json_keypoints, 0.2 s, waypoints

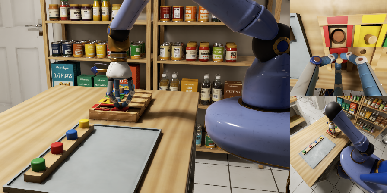R 530 -123 54, -1 7 -100, -53 -85 -6, 11, tips 0 -11 146, 12 7 146, -15 7 146. Base. Camera 228 916 384, 19 -94 -27, -98 -20 0
{"arm": {"points": [532.2, -132.3, 173.9, 538.6, -110.3, 55.1, 522.3, -136.6, 53.4], "thumb": [0.0, -10.9, 145.9], "index": [11.7, 6.6, 145.8], "middle": [-14.5, 7.1, 146.0]}, "base": [0.0, 0.0, 0.000]}

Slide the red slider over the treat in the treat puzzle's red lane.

{"arm": {"points": [536.2, -121.8, 171.0, 539.5, -114.1, 50.8, 529.0, -131.1, 51.1], "thumb": [0.0, 3.4, 138.6], "index": [-8.3, -0.4, 133.8], "middle": [6.5, -3.0, 133.0]}, "base": [0.1, -0.1, -0.001]}
